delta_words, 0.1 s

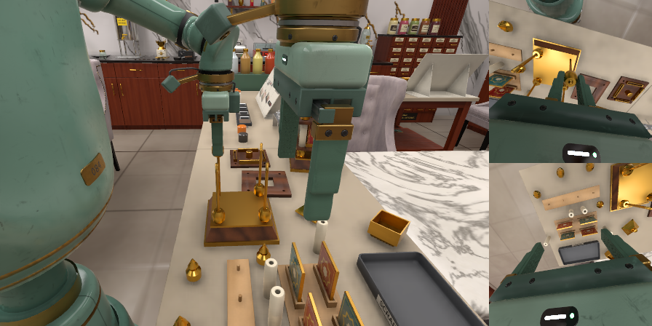R 58 129 243, 0 100 0, -7 0 100, 110. L -52 224 525, 0 100 0, -7 0 100, 24. Base. Camera 386, 1 44 90, 100 -2 0

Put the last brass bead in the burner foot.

R right 0 L down 5 tipaway 0 close 6
